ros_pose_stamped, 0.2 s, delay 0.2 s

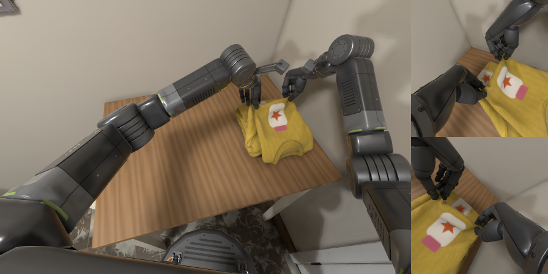R 614 -232 132, -14 -2 -99, 85 52 -13, 1, tips 14 41 123, 21 56 125, 4 57 125, -13 51 122, -28 52 109. L 568 -111 133, -14 -28 -95, -97 21 9, 0, tips 18 -36 126, 22 -54 127, 4 -50 125, -13 -47 121, -28 -49 110. Base. Camera 91 7 583, 57 7 -82, 12 -99 -1
right_pose: {position: {x: 0.6136, y: -0.2316, z: 0.1320}, orientation: {x: -0.489, y: -0.869, z: 0.043, w: 0.055}}
right_gripper: {position: 0.0008}
right_thumb: {thumb_x: 0.0145, thumb_y: 0.0407, thumb_z: 0.1234}
right_index: {index_x: 0.0210, index_y: 0.0563, index_z: 0.1255}
right_middle: {middle_x: 0.0039, middle_y: 0.0569, middle_z: 0.1255}
right_ring: {ring_x: -0.0127, ring_y: 0.0512, ring_z: 0.1220}
right_little: {little_x: -0.0277, little_y: 0.0522, little_z: 0.1093}
left_pose: {position: {x: 0.5678, y: -0.1111, z: 0.1330}, orientation: {x: 0.625, y: -0.765, z: 0.062, w: 0.145}}
left_gripper: {position: 0.0004}
left_thumb: {thumb_x: 0.0182, thumb_y: -0.0363, thumb_z: 0.1255}
left_index: {index_x: 0.0215, index_y: -0.0536, index_z: 0.1266}
left_middle: {middle_x: 0.0039, middle_y: -0.0497, middle_z: 0.1249}
left_ring: {ring_x: -0.0126, ring_y: -0.0468, ring_z: 0.1215}
left_little: {little_x: -0.0281, little_y: -0.0485, little_z: 0.1096}
base: {forward: 0.0000, left: 0.0000, turn_left: 0.000}

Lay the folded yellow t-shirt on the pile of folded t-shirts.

right_pose: {position: {x: 0.6313, y: -0.2231, z: 0.1181}, orientation: {x: -0.492, y: -0.867, z: 0.051, w: 0.061}}
right_gripper: {position: 0.0000}
right_thumb: {thumb_x: 0.0167, thumb_y: 0.0545, thumb_z: 0.1179}
right_index: {index_x: 0.0205, index_y: 0.0473, index_z: 0.1224}
right_middle: {middle_x: 0.0044, middle_y: 0.0518, middle_z: 0.1234}
right_ring: {ring_x: -0.0126, ring_y: 0.0516, ring_z: 0.1218}
right_little: {little_x: -0.0276, little_y: 0.0521, little_z: 0.1093}
left_pose: {position: {x: 0.5846, y: -0.1025, z: 0.1180}, orientation: {x: 0.624, y: -0.764, z: 0.060, w: 0.155}}
left_gripper: {position: 0.0000}
left_thumb: {thumb_x: 0.0171, thumb_y: -0.0587, thumb_z: 0.1169}
left_index: {index_x: 0.0204, index_y: -0.0397, index_z: 0.1215}
left_middle: {middle_x: 0.0044, middle_y: -0.0457, middle_z: 0.1230}
left_ring: {ring_x: -0.0125, ring_y: -0.0469, ring_z: 0.1211}
left_little: {little_x: -0.0280, little_y: -0.0485, little_z: 0.1096}
